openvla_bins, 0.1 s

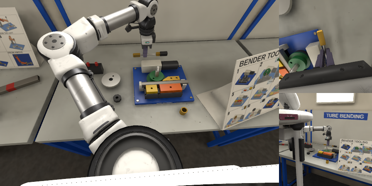R 30 -215 649, -1 55 83, -7 -83 55, 7. Base. Head -4 56. Camera 513, 0 -56 -83

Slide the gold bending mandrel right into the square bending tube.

147 137 122 128 128 128 0 128 128 128 128 128
